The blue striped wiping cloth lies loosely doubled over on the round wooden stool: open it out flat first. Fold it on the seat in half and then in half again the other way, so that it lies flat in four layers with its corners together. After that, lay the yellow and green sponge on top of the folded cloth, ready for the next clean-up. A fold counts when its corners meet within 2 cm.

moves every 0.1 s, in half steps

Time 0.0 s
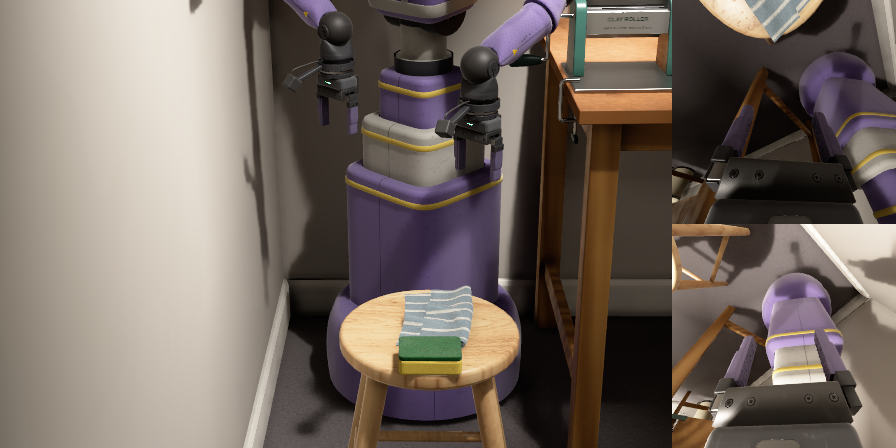C523 R496658734500600500434500575068e468580773 L554663682500600500434500575068e590591717

R501498503 L501498503500500500496
R504506498 L491480488500490500500
R510518492 L475454464500476500491
R513524489 L465440449499468502500
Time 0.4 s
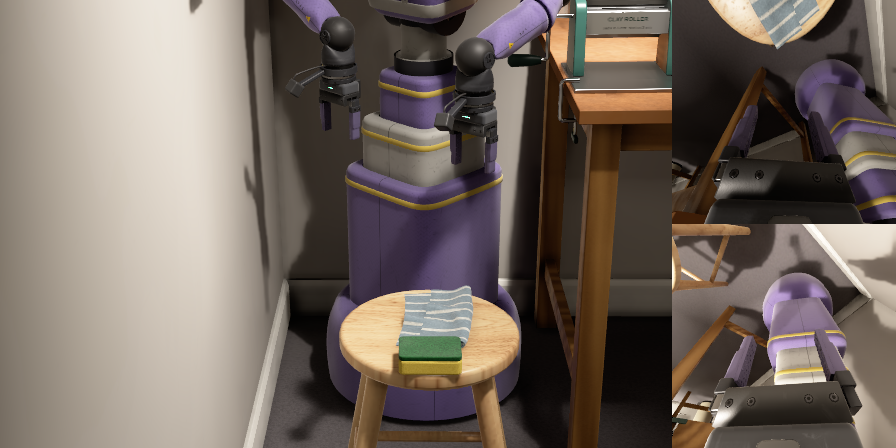C523 R497660733500600500434500576068e470582772 L552658678500600500428500569059e588590715

R514524488 L464436446499466502496
R514524488 L464436446502466501500
R514524488 L464436446502466501495
R513524487 L463436448499466502500
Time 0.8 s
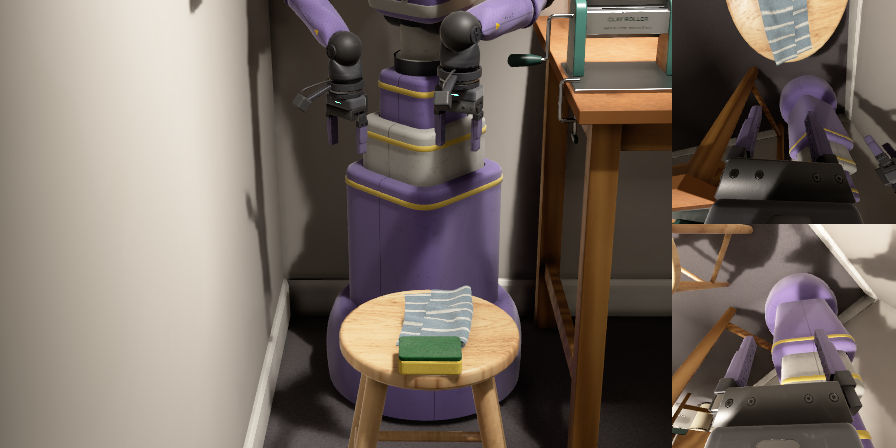C523 R500667729500600501434500575068e477586770 L542643664499600501411498546050e580589708

R512524488 L465434449499464502496
R513524489 L466434447499464502500
R514524488 L464436446499466502500
R510518492 L473454463500476500500
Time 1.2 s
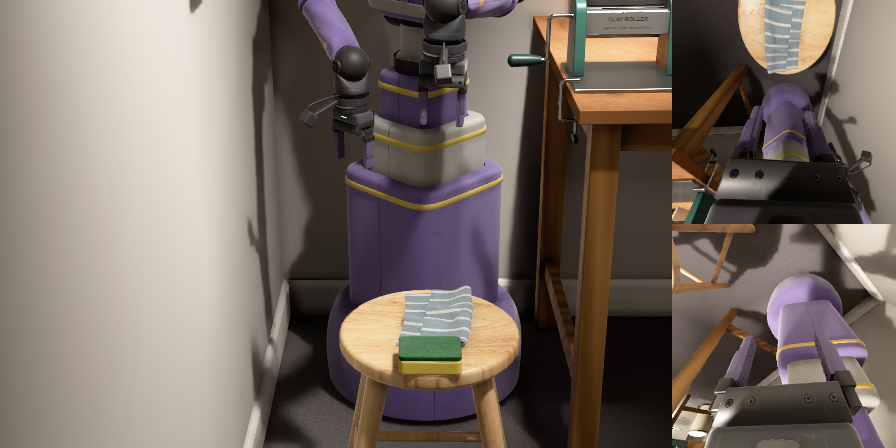C523 R503673726500600501434500575068e487590768 L535630651497600501402497521046e568584700

R505506499 L489478487
L499494502497498501500
hold
hold
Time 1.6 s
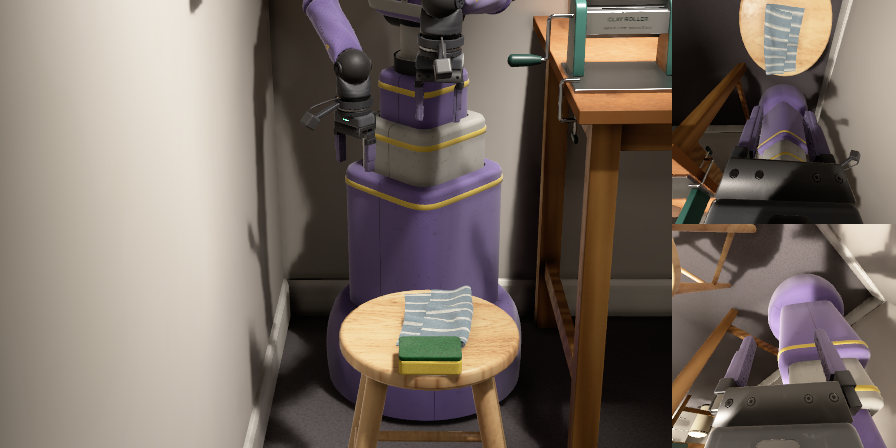C523 R503674726500600500434500575068e490591768 L534628651497600500402497519046e565583699

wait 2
R500496504
R500494507 L500496507
R500494507
L501496505
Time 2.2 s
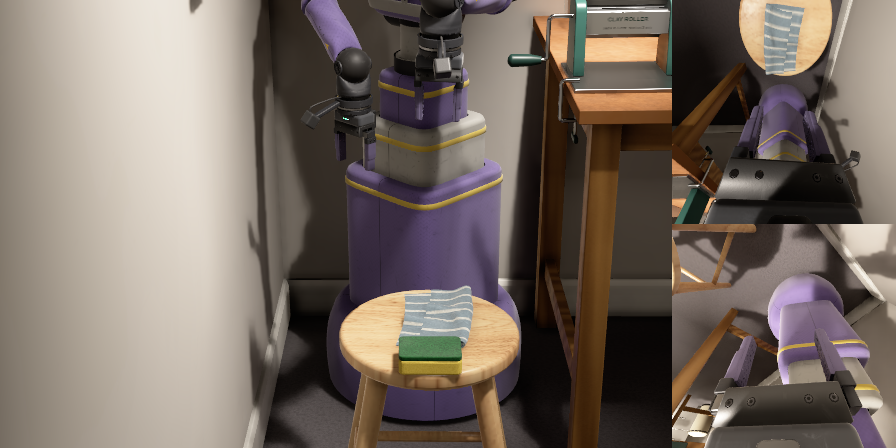C523 R503673726500600500434500575068e488590768 L534628651498600500402498519046e566583699

R500496504
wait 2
R500500504 L501502505
R500508504e503516502 L501508505e492510498
R501516505e500530504 L500516504e490520497
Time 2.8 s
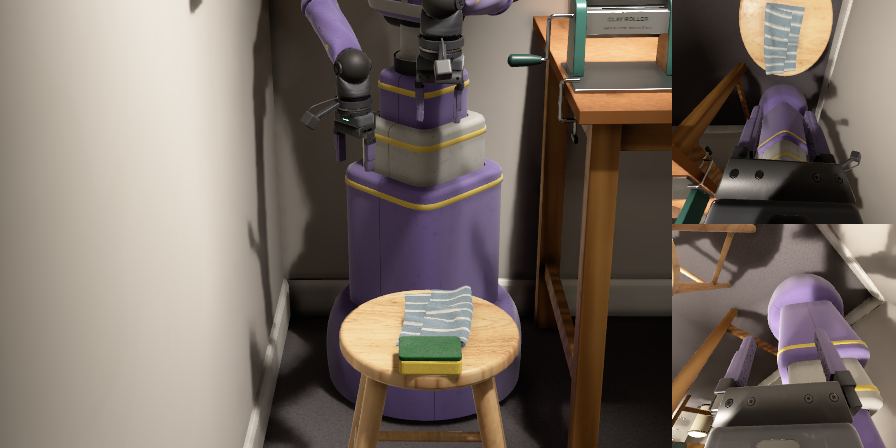C523 R503674726500600500434500575068e488592768 L534629651497600500402497519046e566584699

R501526505e499540506 L501526503e490530497
R501532503e500546504 L501532503500500500500e493536496
R501540503e502550504 L501540505e493542496
R501546503e510552503 L501546505e492544498
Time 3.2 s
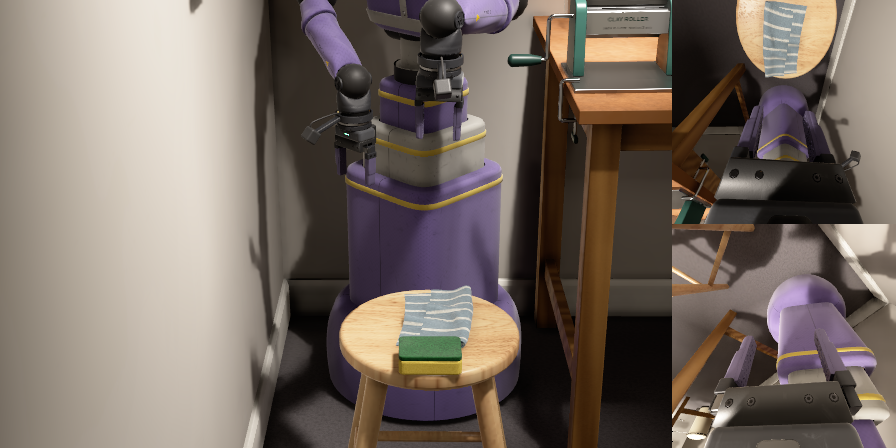C523 R503682727500600501434500575068e488602770 L534637651498600501402498519046e566592699

R501546503e511552502 L500548504e492544498
R502544504e506550501 L501544503e493542496
R500540504500500500500e500548500 L502538504e493542496
R500538504e497546501 L501538505501500498500e495542497
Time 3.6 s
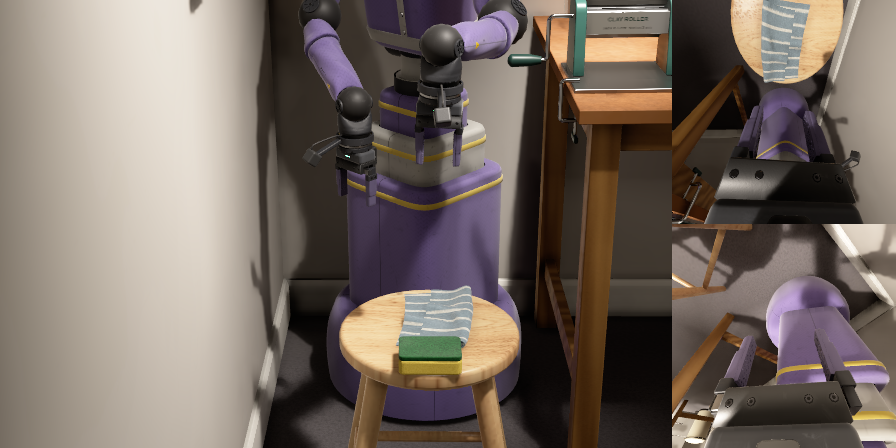C523 R503692727500600501434500576068e489613771 L534648651498600501402498519046e566602699

R502538504e497546501 L500538504e493542496
R502536504e496546500 L501536503e496542495
R501536503e497546501 L501538503e498542496
R499536502e497546501 L501538503e498542496
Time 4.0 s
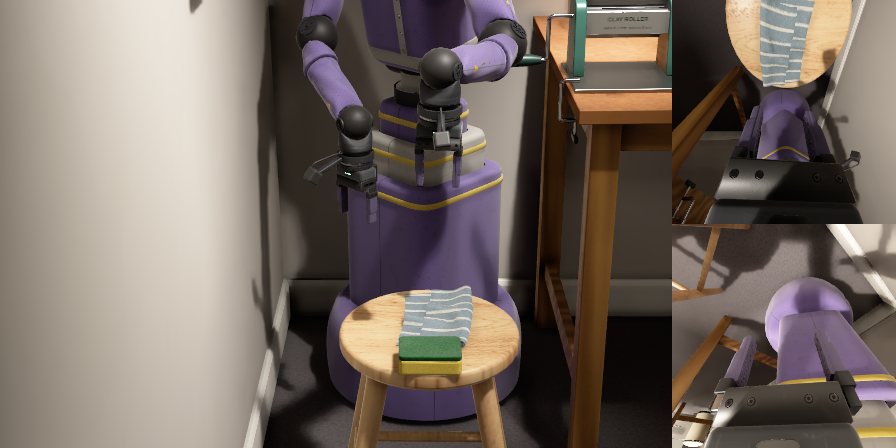C523 R504701727500600501434500575068e487623771 L534657651498600501402498519046e566612698

R501540503e500546500 L501538503e497544498
R501538503e498546499 L502538504e498544496
R501540503e498546499 L501540505e498544496
R501538503e497548501 L500538504e498544496
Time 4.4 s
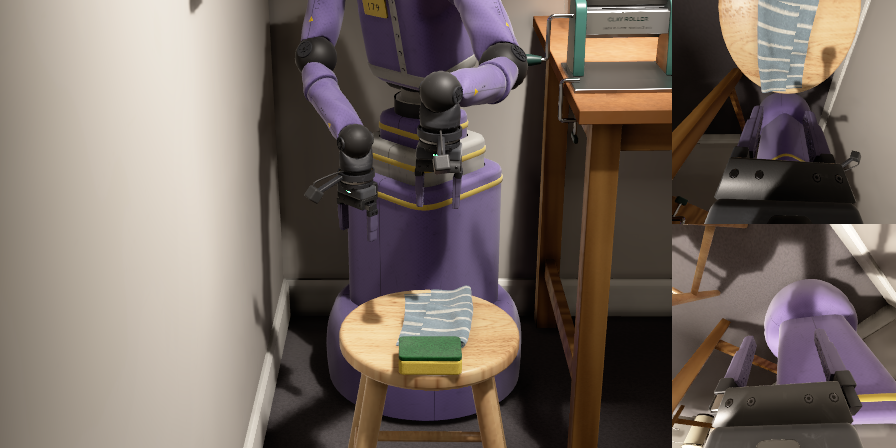C523 R504709727500600501434500576068e486634772 L534665651498600501402498519046e566622698

R500540504e499548502 L501540503e496544495
R499538502e497546501 L501538503e498542496
R501538503e500548500 L501538503e498544496
R501536503e497548501 L501536503e498544496
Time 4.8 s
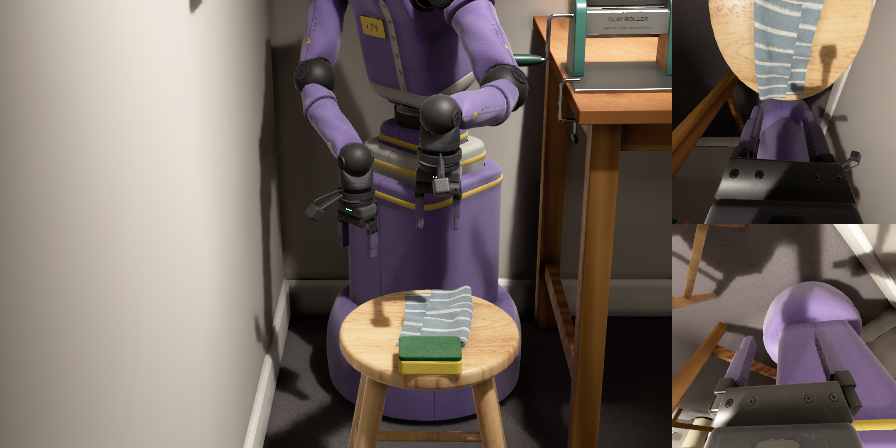C523 R504719727500600501434500576068e485645773 L534675651498600501402498519046e567631697

R501538503e497548501 L501538503e498544496
R499542502e501548498 L501542503e498544496
R501542503e502548501 L501540503e498544496
R501536503e499548502 L501536503e498542496
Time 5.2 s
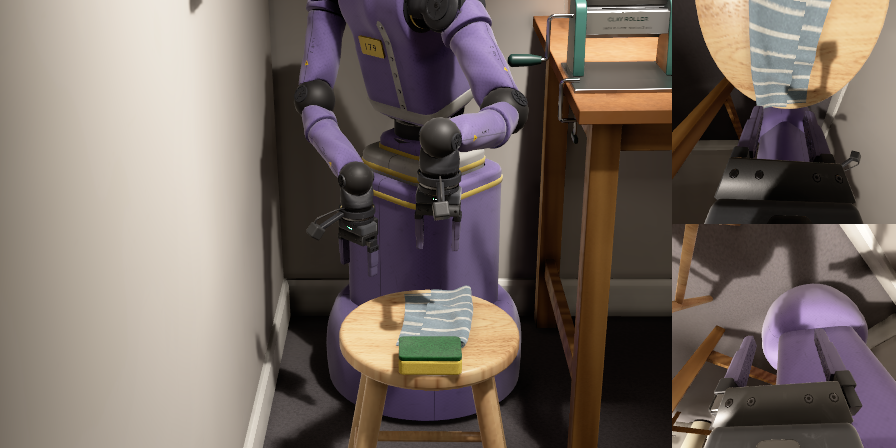C523 R504729727500600501434500576068e485656773 L534684651498600501402498519046e567641697

R499536502e499548502 L501536503e498542496
R500540500e503548499 L501540503e498544496
R501540503e502548501 L501538503e498544496
R501536503e501548503 L501536503e499542497
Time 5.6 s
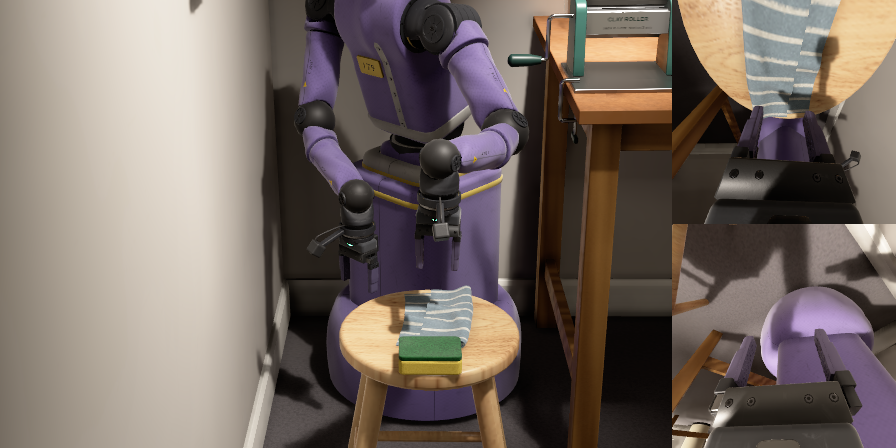C523 R504736727500600501434500576068e484667774 L534692651498600501402498519046e568650696

R499534502e502548504 L500536504e499542497
R499532502e502548504 L501530503e500540496
R499524502e500546504 L501522503499500502500e500536496
R500514500e505530503 L501514503e499524497
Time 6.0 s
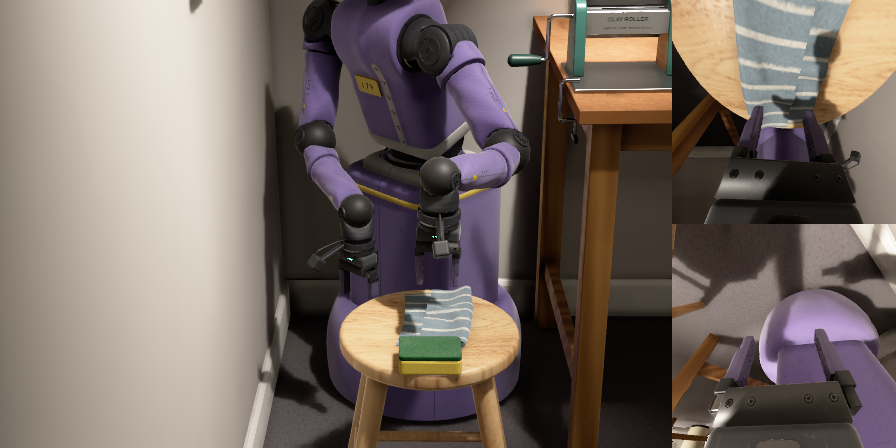C523 R503744727500600501434500576068e484678776 L534700651498600501402498519046e569659696

R500506500e511514502 Le497510498
hold
hold
R499500502 L499504502500500500496
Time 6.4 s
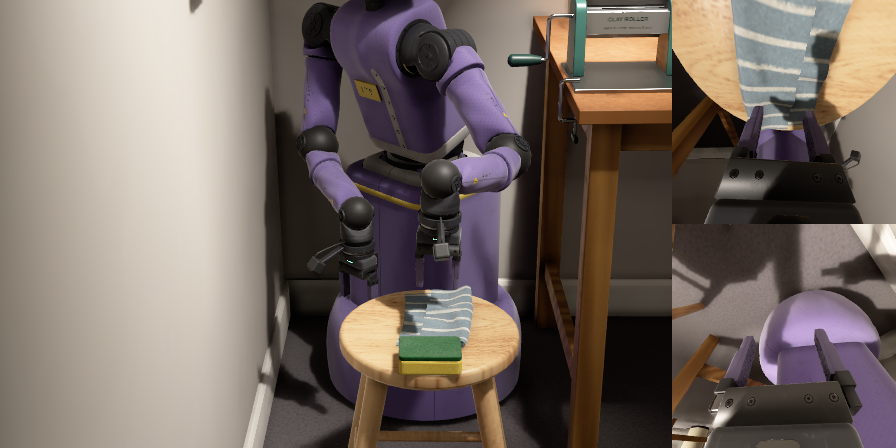C523 R503745727500600500434500576068e485680777 L534700651498600500402497519046e569660696

L495520504
L494536506498500499493
L493544508
L492542505
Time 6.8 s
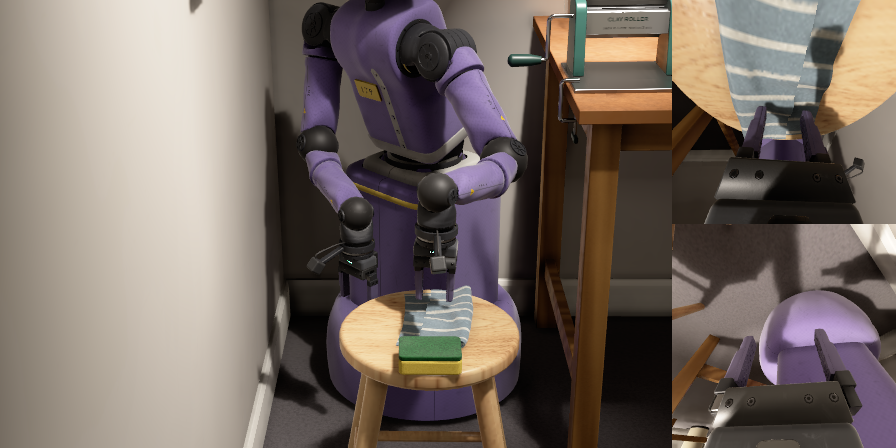C523 R503745727500600501434500576068e485680777 L533706652498600500402498519039e568662697

L495528504
L500516504
L501512503
L501510503
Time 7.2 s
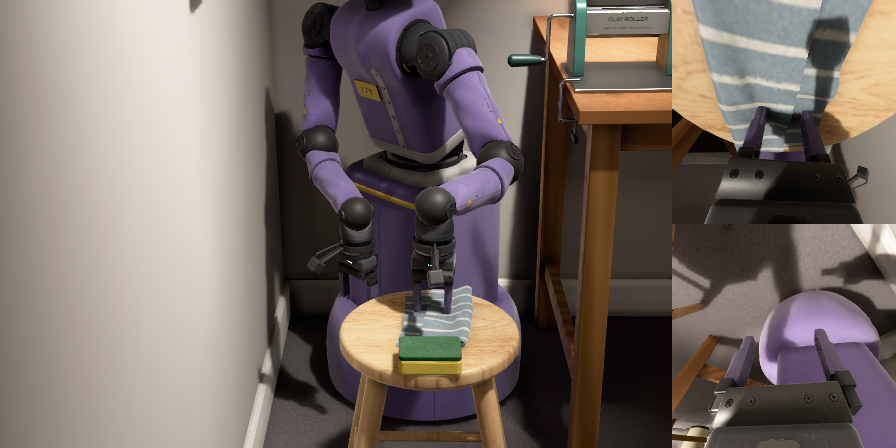C523 R503745727500600500434500576068e485680777 L532712652498600500402498519039e566664698

hold
hold
L493506503
L486502503
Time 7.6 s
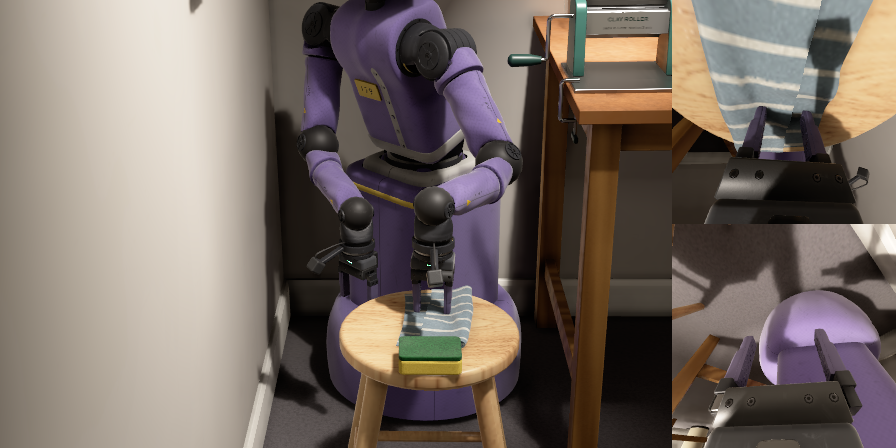C523 R503745727500600501434500576068e485680776 L532712652499600500402499519039e566664698

L475502504
L466502506
L464502506
L464502506
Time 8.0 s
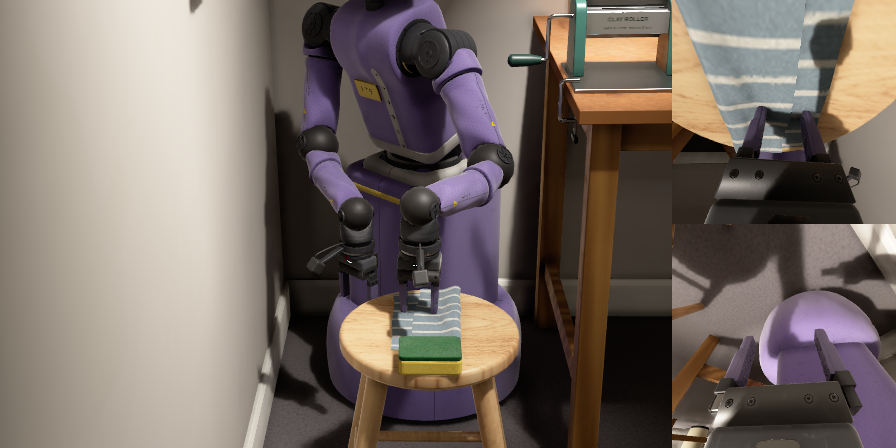C523 R503745727500600501434500576068e485680776 L527712652499600500402499519039e561665697

L465502505
L467502504501500503490
hold
L498502503501500503490
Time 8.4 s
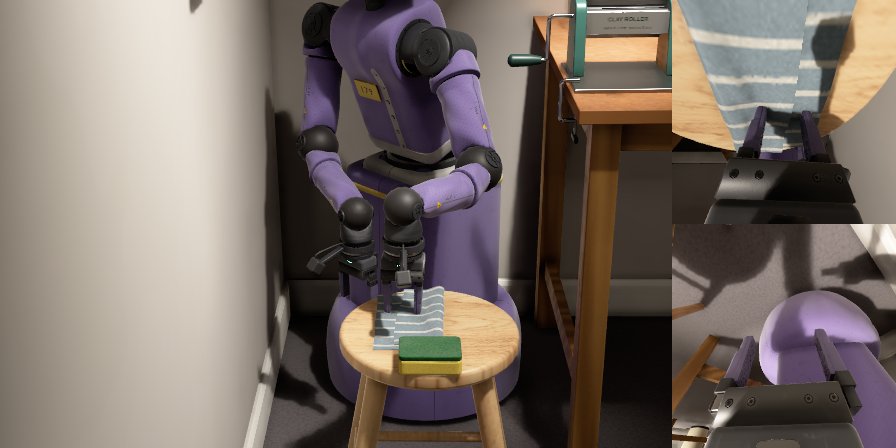C523 R503745727500600501434500576068e485680776 L520712652499600500402499519032e557665696

L508502502501500503490
L511502502499500502490
L511502502500500500490
L509502501502500501490
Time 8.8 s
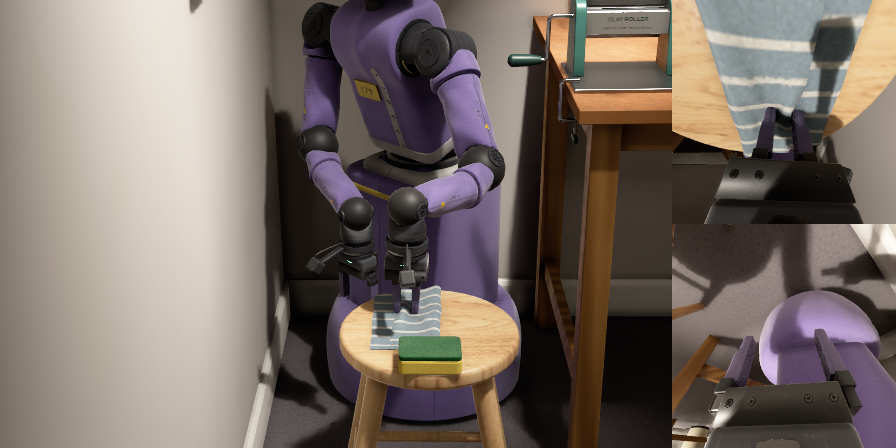C523 R503745727500600501434500576068e485680776 L521712652498600500402498519019e558665696

L512502500500500500491
L512502500499500502495
L509502501500500500495
hold
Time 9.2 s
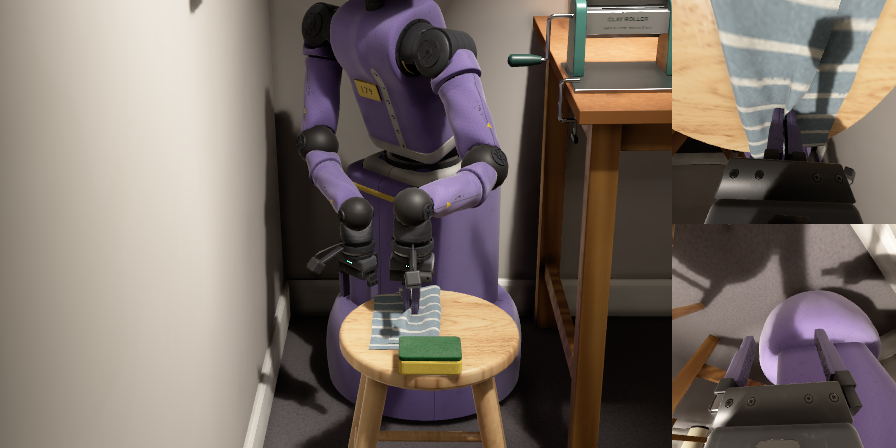C523 R503745727500600501434500576068e485680776 L524712652498600500402498519003e559665696

L502502504
hold
hold
L505482503500500504500
L511462502499500509500
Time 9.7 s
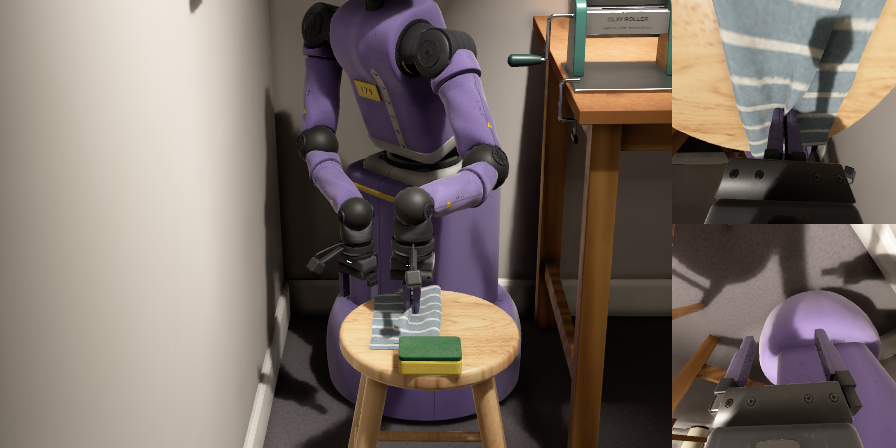C523 R503745727500600501434500576068e485680776 L524712652498600500402498519002e561665696

L522456499498500511500
L529460499499500513500
L535466495501498514500
L541474494501498514500
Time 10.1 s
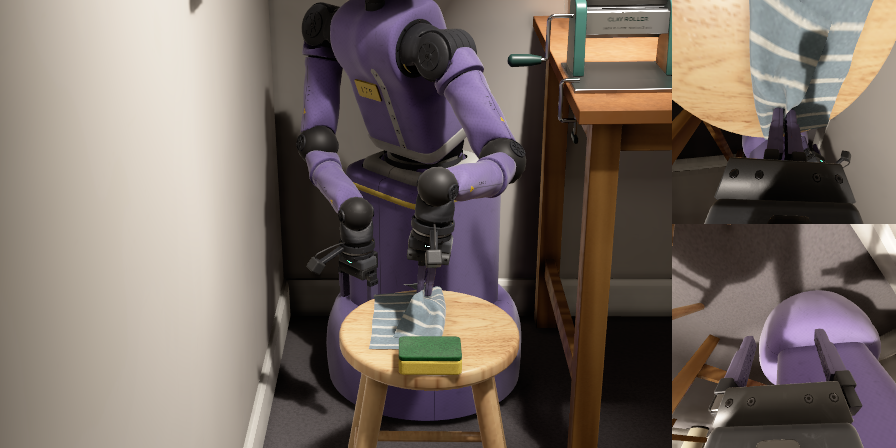C523 R503745727500600501434500576068e485680777 L530703651487599499402488518002e568662697

L545482494501500514500
L548490494499500513500
L548502494499500513500
L545512494502500513500
